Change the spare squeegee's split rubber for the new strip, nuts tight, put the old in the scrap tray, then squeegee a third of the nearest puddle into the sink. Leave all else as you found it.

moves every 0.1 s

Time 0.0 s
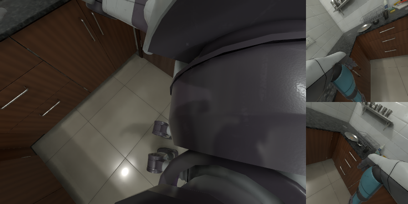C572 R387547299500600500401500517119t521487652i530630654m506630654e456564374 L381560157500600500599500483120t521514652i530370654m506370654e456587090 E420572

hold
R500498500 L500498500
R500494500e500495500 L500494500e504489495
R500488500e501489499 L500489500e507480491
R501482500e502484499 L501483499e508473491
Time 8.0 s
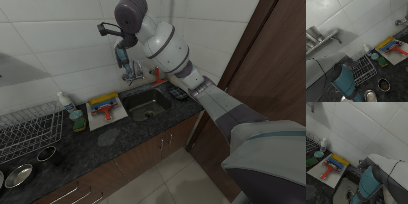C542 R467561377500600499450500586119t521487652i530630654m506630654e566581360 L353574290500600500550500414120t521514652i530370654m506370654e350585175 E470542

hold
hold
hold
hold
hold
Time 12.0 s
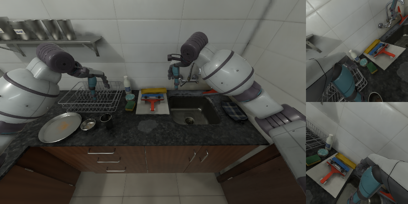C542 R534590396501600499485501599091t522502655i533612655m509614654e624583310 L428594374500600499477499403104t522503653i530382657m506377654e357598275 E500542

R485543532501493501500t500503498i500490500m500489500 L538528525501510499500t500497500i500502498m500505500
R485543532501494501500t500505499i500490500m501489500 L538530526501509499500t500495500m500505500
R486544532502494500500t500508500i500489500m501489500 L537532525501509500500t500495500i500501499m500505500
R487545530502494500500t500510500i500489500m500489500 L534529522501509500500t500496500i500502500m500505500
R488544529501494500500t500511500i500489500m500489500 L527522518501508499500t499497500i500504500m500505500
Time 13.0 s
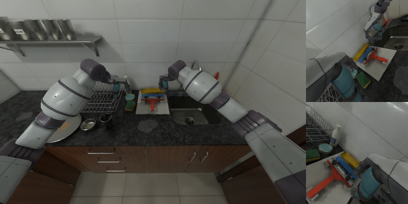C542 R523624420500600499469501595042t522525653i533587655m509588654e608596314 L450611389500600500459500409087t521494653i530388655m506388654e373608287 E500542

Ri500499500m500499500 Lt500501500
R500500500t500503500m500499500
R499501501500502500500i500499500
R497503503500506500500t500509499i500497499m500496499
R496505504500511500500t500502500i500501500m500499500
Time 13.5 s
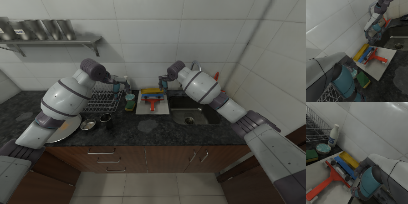C542 R522625420500600500474500597034t522530653i533584654m509585654e607596314 L450611389500600500459500409087t522495653i530389655m506388654e373608287 E500542

R496507504500515500500t500501500
R496508504500518500500m500502501
R495509504500519500500
R495509504500519500500
R495509505500519499500
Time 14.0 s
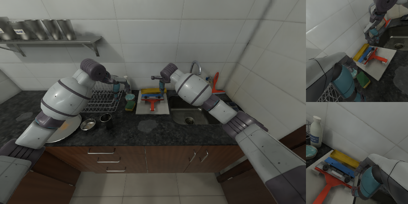C542 R520629423499600500505500600037t522529653i533587655m509587655e600600316 L450611389500600500459500409087t522495653i530389655m506388654e373608288 E500542

R495509505500519499500e482502507
R495509504500518499500
R496508504500518499500
R495508504500518499500
R496508504500519499500
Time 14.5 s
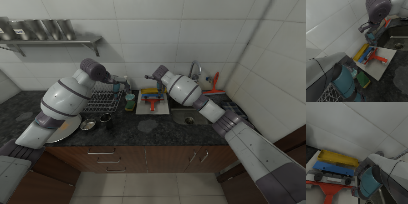C542 R518633425499600500537501593037t522529653i533587655m509587655e590601319 L450611389500600500459500409087t522495653i530389655m506388654e373608288 E500542

R495508504500519499500
R495508504500519499500
R495508505501518499500
R496508505501518499500
R496507505500518500500e475497507
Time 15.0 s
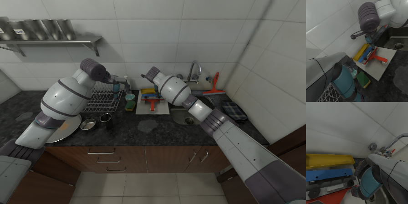C542 R516637427500600500565500576037t522529653i533587655m509587655e577603322 L450611388500600500459500409087t522495653i530389655m506388654e373608288 E500542

R496507504500519500500e474495507
R496508504500519499500
R495508504500517499500 L500500500
R497506504500513499500
R498504503500509500500
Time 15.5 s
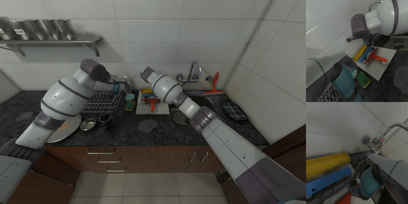C542 R514641429500600500584500554037t522529653i533587655m509587655e564601325 L450611389500600500459500409087t522495653i530389655m506388654e374608287 E500542

hold
hold
R501500500500500499500
R500500500
hold
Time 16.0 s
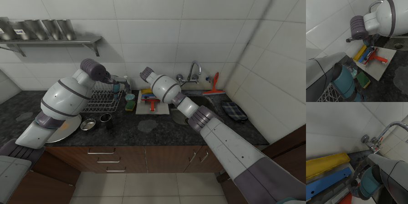C542 R514641430500600500585500552037t522529653i533587655m509587655e562601325 L450611389500600500459500409087t522495653i530389655m506388654e373608288 E500542

hold
R500502500
R500504500
R500508500
R500509499
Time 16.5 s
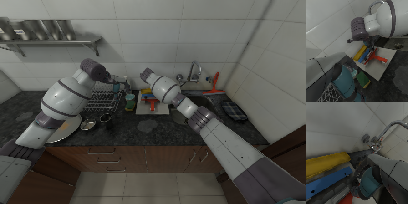C542 R514643430500600500585500552037t522529653i533587655m509587655e562601325 L450611389500600500459500409087t522495653i530389655m506388654e373608288 E500542

R500510499
R501509500
R501508501
R501506501t500502500i500498500m500498500
R501504500t500506500i500494500m500494500
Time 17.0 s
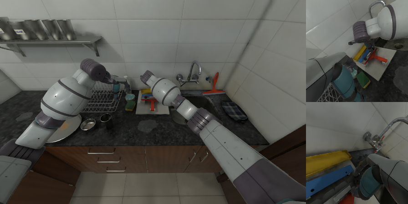C542 R514647430500600500585500552036t521530653i533586655m509586655e562603324 L450611389500600500459500409087t522495653i530389655m506388654e373608288 E500542

Rt500509500
Rt500505500i500494500m500494500
Rt500504500i500494500m500494500
Rt500501499i500499499m500499499
Rt501505499i500498499m500498499
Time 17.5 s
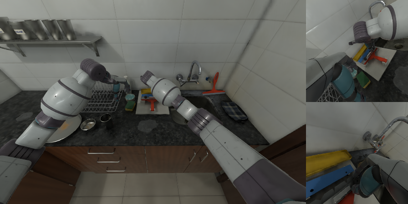C542 R515647429500600500585500552022t521536653i534579654m509579655e562603324 L450611389500600500459500409087t522495653i530389655m506388654e373608288 E500542

Rt501508498i499497499m500497498
Rt501503499i500499500m500499499
Rt501504499i500497499m500497499
Rt501505499i500496499m500496499
Rt501507499
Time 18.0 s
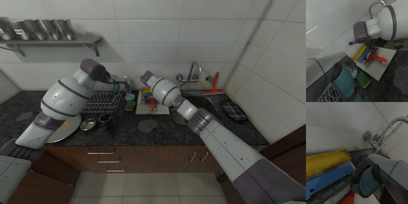C542 R515647429500600500585500552020t521538653i534578654m509578654e562603324 L450611389500600500459500409087t522495653i530389655m506388654e373608287 E500542

hold
R500500500500496500500t500508498i499496499m499496499
R500500500500491500500i499495499m499495499
R500499499500486500500
R500499499500483500500e524503496
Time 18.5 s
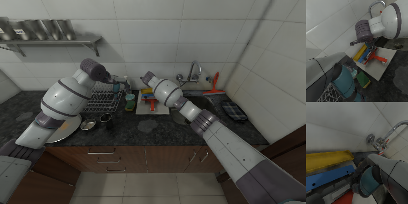C542 R515647429501600500577500564018t522539653i534577654m508577655e566604323 L450611389500600500459500409087t522495653i530389655m506388654e373608287 E500542

R500499499500478501500
R501500500500473501500
R501499500500468501500t500509498m500495498
R501499499500465501500m500496498e539499490
R501499499500464501500t500510498i499495499m500495498
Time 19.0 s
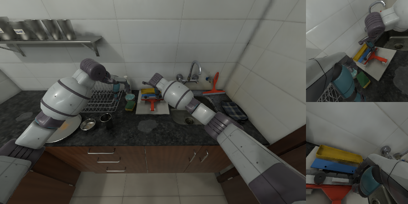C542 R515647429501600500540500591018t522539653i534577654m508577654e582605319 L450611388500600500459500409087t522495653i530389655m506388654e373608287 E500542

R501499500500464501500t500511497i499494498
R501500500500463502500t500512497i499493498m500494498
R501500500500464502500e529492494
R502500500500466502500
R502499501500471501500t500509497i499495498m500496498
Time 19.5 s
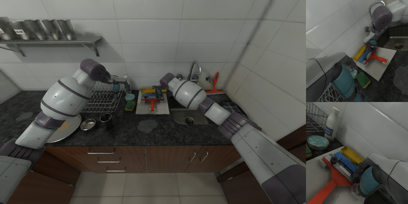C542 R515647429501600500474500596017t522539653i534577654m509577654e596602317 L450611389500600500459500409087t522495653i530389655m506388654e373608288 E500542

R501500501500483501500t500503499i500498499m500499499
R500500501500496501500t500499500i500501500m500501500
R499500500500503501500
R499499500500507501500t500499500i500501500m500501500
R499500500499521501500i500501500m500501500
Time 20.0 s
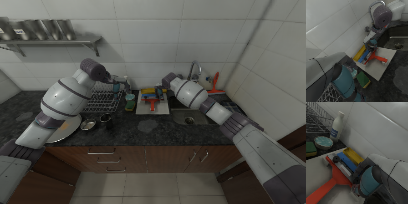C542 R515647429500600500472500596021t522537653i534579654m508578654e598602316 L450611389500600500459500409087t522495653i530389655m506388654e373608288 E500542

R500500500499536500500t500497500i500503500m500503500
R499500500500547499500t500496500i500505500m500504500e470508507
R498499500500555499500t500497500
R497499500500561499500i500502500m500502500
R497499500500564498500e429497518
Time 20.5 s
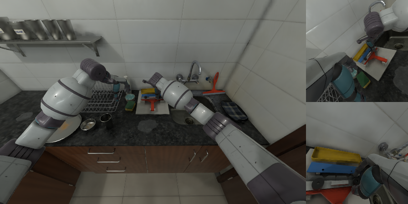C542 R515647429497600500558502581029t521533653i534583654m509583654e580606320 L450611389500600500459500409087t522495653i530389655m506388654e373608288 E500542

R497500500500555497500t500503500i500498500m501497500
R498499499500532497500t500505500i500496500m501495500
Ri500496500
R502500499500502498500t500504500i500496500m500500499
Rt500499500i500501500m499499499
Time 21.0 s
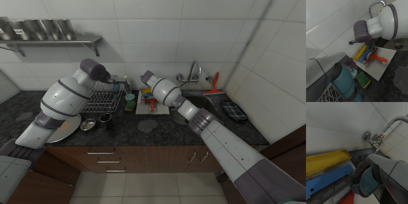C542 R514647429499600500585500552021t522538653i534579654m509580654e563604324 L450611389500600500459500409087t522495653i530389655m506388654e373608288 E500542

R500500500t500503499i499499500m499497499
Rt500505498
Rt500505499
Ri500498499m500497499
Rt500505499m500496499
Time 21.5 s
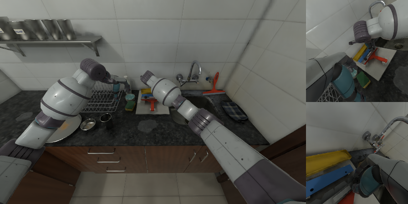C542 R515647429500600500585500552019t522539653i533579654m509578654e563603324 L450611388500600500459500409087t522495653i530389655m506388654e373608288 E500542

R500500500500496500500t501507498i500497499m500495498
R500500501500486500500t501508498
R500500500500475500500
R501500500500465500500t500508498i500496499e543503491
R501500499500458501500t499509498i499495499m500494498
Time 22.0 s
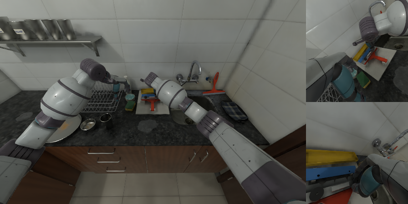C542 R515647429501600500559499581018t523540653i534578654m509578654e573605322 L450611389500600500459500409087t522495653i530389655m506388654e373608288 E500542

R502500499500455501500t500510497
R502501499500455501500t500511497i499495499e547498488
R502500500500455501500m500494498
R502500501500456502500t499511497
R501500501500459502500
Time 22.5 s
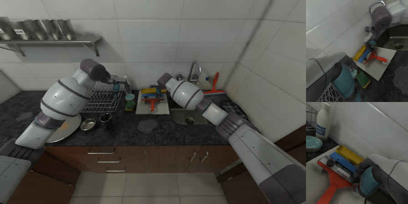C542 R515647429501600500485500599017t523540653i534578654m509577654e594603317 L450611389500600500459500409087t522495653i530389655m506388654e373608288 E500542

R501500501500468502500
R500500501500482502500
hold
R500500501t499509497
Rt499507498i500497499m500496499
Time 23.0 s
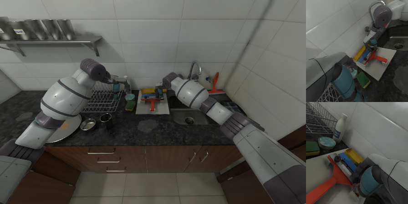C542 R515647429500600500464499593018t522539653i533578654m509577654e598601316 L450611389500600500459500409087t522495653i530389655m506388654e373608288 E500542

Rt500504499i500498499m500498499
R500501500500502500500t500501500i500499500m500499500
R500501499499503500500t500501500i500501500m500501500
R500501499499504500500t500500499e501498501
R500501499500510500500t500499500i500501500m500501500e499499501
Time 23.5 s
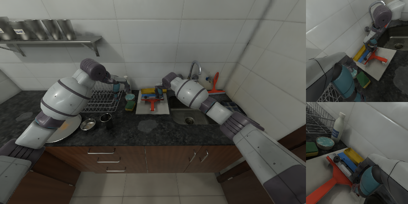C542 R515647429500600500468500595020t522538653i534579654m509579654e598601316 L450611388500600500459500409087t522495653i530389655m506388654e373608288 E500542

R500501500500525500500i500502500m500501500
R499500500500539499500t500497500i499504500m500503500
R498500500500550499500
R497499500500558499500i500501500e450507513
R498500500500562499500t500498500m500501500
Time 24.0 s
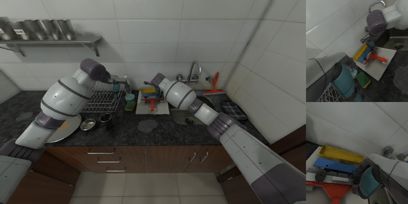C542 R515647429498600500545502589027t522535652i533582654m509582654e585605319 L450611389500600500459500409087t522495653i530389655m506388654e373608288 E500542

R498500501500564498500t499499501i500501500
R498499501500549497500t499502501i500498500m500496500e439490515
R498499500499524497500t500504500i500496500
Rt500505500i500496500m500495500
Ri500496500m500501500
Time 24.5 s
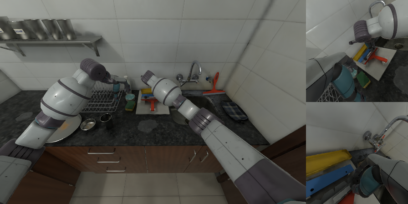C542 R515647429499600500585501552021t522537653i534579654m509579655e563603324 L450611388500600500459500409087t522495653i530389655m506388654e373608288 E500542

R500499499500500499500t500502500i500501500m500499500
Rt500506498i500499499m500497498
Rt501509497i499497499m500495498
Rt500504499i499498500m500497499
Rt500505499i500497500m500496499
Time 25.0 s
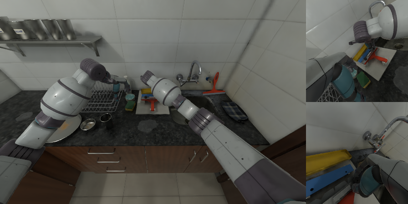C542 R515647429500600500585500552020t522539653i533579654m509579654e563603324 L450611388500600500459500409087t522495653i530389655m506388654e373608287 E500542

Rt500506499i500496499m500495499
R500500500500494500500t500508498
R500500500500483500500
R501500500500471500500t500509498i499496499m499495498
R501500499500462501500e546505489
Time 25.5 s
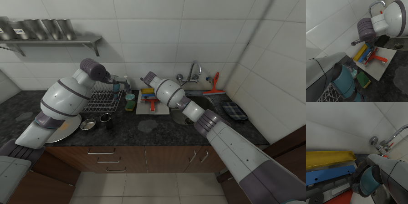C542 R515647429501600499567500574018t522539653i534578654m509578655e570604322 L450611388500600500459500409087t522495653i530389655m506388654e373608287 E500542

R501500499500457501500t500510497m500494498
R502500499500455501500t500512497i499494499m500494498
R501500500500455501500t500513496i499494498m500493497e545496488
R501500500500455502500
R501500500500457502500
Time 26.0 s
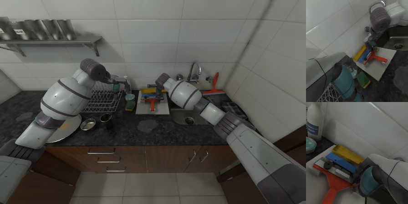C542 R515647429502600500495500600017t522540653i533578654m509578654e592603318 L450611389500600500459500409087t522495653i530389655m506388654e373608288 E500542

R501500500500460502500t500512497m500494498
R501499501500473502500t500505498i500497499m500497499
Rt500499500i500500501m500500501
R500500500500500502500i500501500m500501500
R500500500500503501500
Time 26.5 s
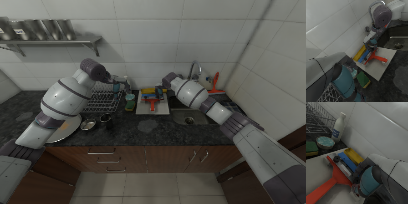C542 R515647429500600500467500594021t523538653i534579654m509579655e598601316 L450611389500600500459500409087t522495653i530389655m506388654e373608287 E500542

R500501500500514500500t499500500i500501500m500501500e496501501
R500501500499531500500t500499500i500502500m500502500
R499501499500544500500t500497500i500504500m500504500
R497500500500553500500t500497500
R497499501500559499500t500498500m500502500e446504515
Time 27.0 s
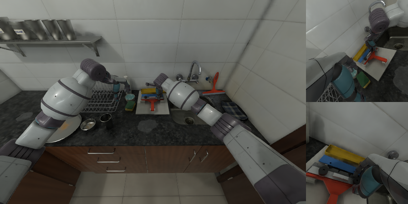C542 R515647429498600499531501595027t522535653i534583654m509583655e588605318 L450611389500600500459500409087t522495653i530389655m506388654e373608288 E500542

R497499501500563498500t500498500
R498499500500561497500t499501500m500498500
R497499499500542497500t499504500i500496500m500495500
hold
Rt500504500i500496500m501500500
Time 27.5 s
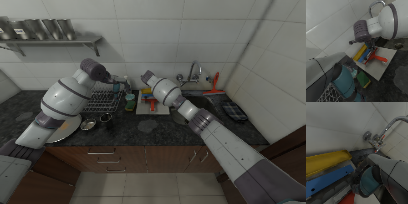C542 R515647429499600500585501552022t521538653i534580654m509579655e563604323 L450611389500600500459500409087t522495653i530389655m506388654e374608287 E500542

Ri500496500
Ri499500500m500498499
Rt500507498i499498499m499494498
Rt501509497i499497499m499493498
hold
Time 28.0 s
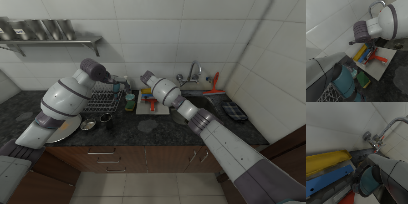C542 R515647429500600500585500553019t521540653i533579654m509579654e563603324 L450611389500600500459500409087t522495653i530389655m506388654e373608287 E500542

Ri500496499
hold
R500499500500491500500t500508498e513499499
R500499500500480500500
R502499500500468500500
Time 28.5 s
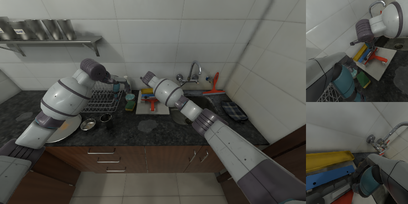C542 R515647429501600500574499567018t522540652i533578654m509578654e567604323 L450611389500600500459500409087t522495653i530389655m506388654e374608287 E500542

R502500499499460501500t500509498
R502500500500456501500t500511497i499496499m500494498e551501488
R501500500500455501500t500512497i499495499
R502500500500454502500
R502500500500455502500m500494498
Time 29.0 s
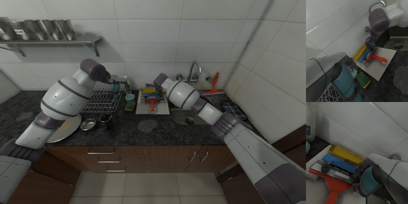C542 R515647429502600500514500599018t522540653i533578654m509578654e589604318 L450611389500600500459500409087t522495653i530389655m506388654e373608288 E500542

R502500501500458502500e531491494
R502500501500463502500t500509498i500496499m500495499
R502499501500477502500t500504499i500498499m500498499
R501500501500493502500t500499500i500501500m500501500
R500500500500502501500
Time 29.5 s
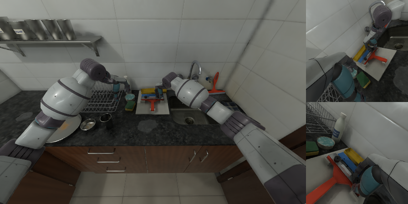C542 R515647429500600500466500594020t522538653i534579654m509579654e598600316 L450611388500600500459500409087t522495653i530389655m506388654e373608287 E500542

R500500500500505500500i500501500m500501500
R499500500499519500500t500499500i500501500m500501500
R499500500499535500500t500498500i500503500m500503500
R498500499500547500500t500497500i499504500e471509506
R497500500501555499500i500502500m500502500
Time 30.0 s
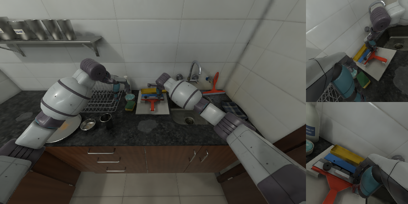C542 R515647429499600499517501599026t522536653i533583654m509582655e592604317 L450611388500600500459500409087t522495653i530389655m506388654e373608288 E500542

R497499500501561499500
R497500501500563498500t500498500m500501500e430497518
R498500501499556497500t500502500i500499500m500497500
R499499501500534497500t500504500i500496500m500495500
R500501499500513497500
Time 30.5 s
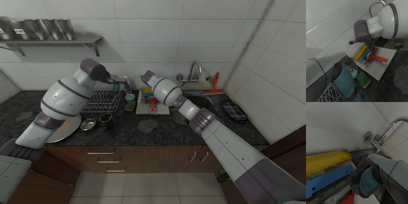C542 R515647429499600500585501553023t522537653i534581654m509580655e564603324 L450611388500600500459500409087t522495653i530389655m506388654e374608287 E500542

R502500499t499503500i500496500m500500499
Rt499500500i500501500m500499499
Rt500505499i500499500m500496499
R499500500500500500500t501509498i499497499m500494499
hold
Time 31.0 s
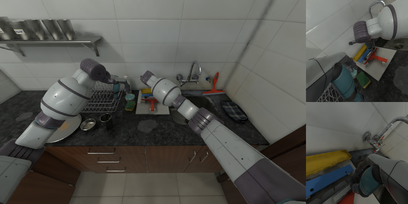C542 R515647429500600500585500552019t522539653i533578654m509579655e563603324 L450611389500600500459500409087t522495653i530389655m506388654e373608287 E500542

Rt501509498i499496499m500494498
hold
R500499500500497500500i500497499
R500499500500488500500
R501499500500476500500
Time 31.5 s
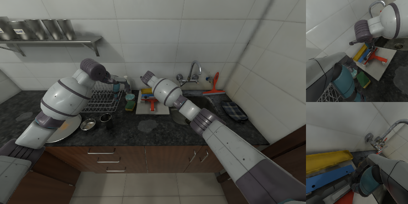C542 R515647429500600500579500561018t523539653i533578654m509578654e565603323 L450611388500600500459500409087t522495653i530389655m506388654e374608287 E500542

R502500500500465500500e543504491
R502500499500459501500t499510497i499496499m500494498
R502499499500456501500t499512497i499495499
R501500499500455501500t498513496i499494499m499493498e547497488
R501499500500454502500
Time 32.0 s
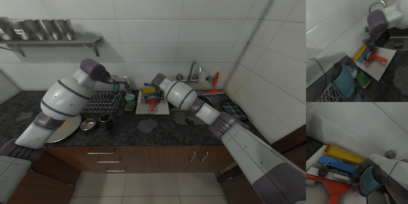C542 R515647429502600500517500598017t523540653i533578654m509578655e587604319 L450611389500600500459500409087t522495653i530389655m506388654e373608288 E500542

R501499500500455502500
R501499500500459502500t499512496m500493497
R502499501500467502500
R501499501500481502500
R501499501
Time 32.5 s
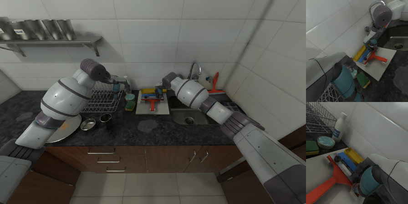C542 R515647429501600501464500593017t523540653i533578654m509577654e598601316 L450611389500600500459500409087t522495653i530389655m506388654e373608287 E500542

Rt498512497i500495499m500494498
Rt498508498i500497499m500496499
Rt499505498i500498499m500497499
R499500500499501500500t500501500i499500500m500499500
R499500500499503500500t501500500m500500499
